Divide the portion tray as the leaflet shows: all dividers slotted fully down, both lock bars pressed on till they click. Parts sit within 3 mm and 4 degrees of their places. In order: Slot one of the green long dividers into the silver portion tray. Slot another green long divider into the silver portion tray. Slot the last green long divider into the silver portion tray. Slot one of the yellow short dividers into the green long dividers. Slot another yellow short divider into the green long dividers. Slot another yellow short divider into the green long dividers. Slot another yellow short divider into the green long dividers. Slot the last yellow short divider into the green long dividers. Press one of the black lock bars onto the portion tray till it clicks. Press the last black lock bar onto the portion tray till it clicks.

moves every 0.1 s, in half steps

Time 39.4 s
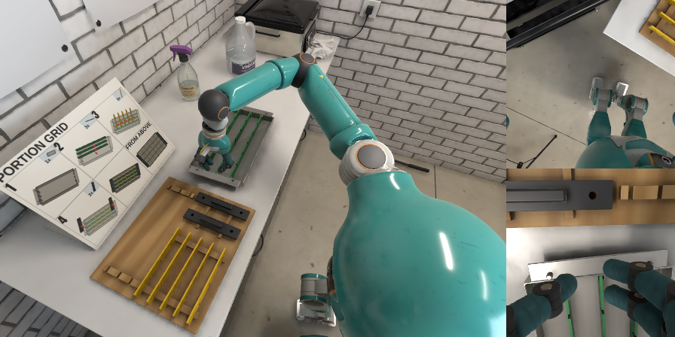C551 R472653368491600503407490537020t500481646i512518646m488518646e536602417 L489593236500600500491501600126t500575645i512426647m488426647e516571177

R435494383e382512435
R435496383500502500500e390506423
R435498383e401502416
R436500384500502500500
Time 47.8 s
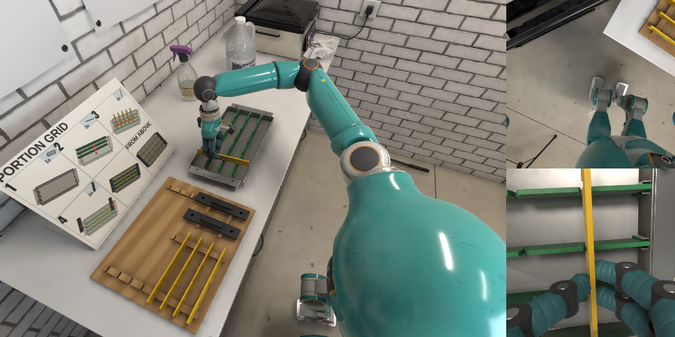C551 R472668396504599486466488407000t500493645i512508646m488508646e543608421 L489593236500600500491500600126t500575645i512426647m488426647e516571177

R497510501
R495508501
R495508501
R497510501501500503500
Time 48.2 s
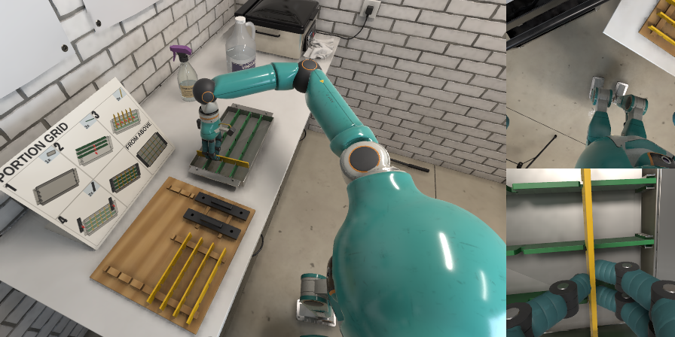C551 R471670396504599486466488407000t500493645i512508646m488508646e542609421 L489593236500600500491500600126t500575645i512426647m488426647e516571177

R500512500501500505500
R500510500503500506500
R500510500
R500512500502500504500
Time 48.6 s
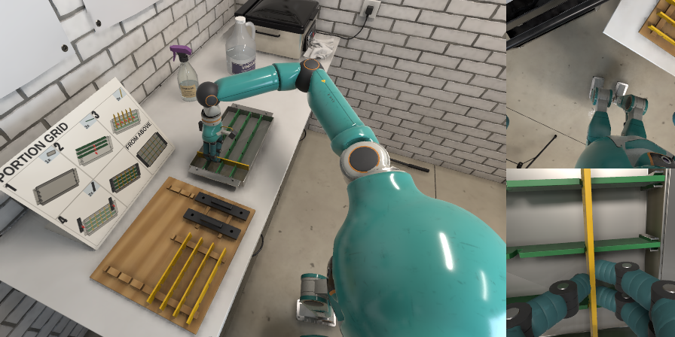C551 R471672396501599488466489407000t500493645i512508646m488508646e544609421 L489593236500600500491500600126t500575645i512426647m488426647e516571177

R502514501
R502510501500500504500
R503510499
R501510498
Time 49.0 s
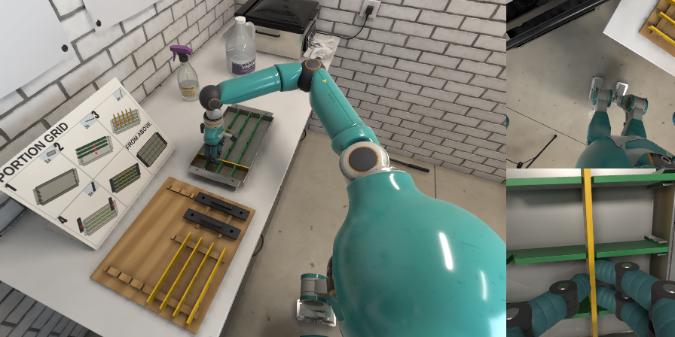C551 R472674396498599488466488407000t500494645i512508646m488508646e545609422 L489593236500600500491500600126t500575645i512426647m488426647e516571177

R500508500
Rt500526484
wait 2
Rt500519490i500483492m500483492
R500506500t500506498i500495498m500495498
R500504500t500499500i500501500m500501500
R500500500t500498500i500502500m500502500
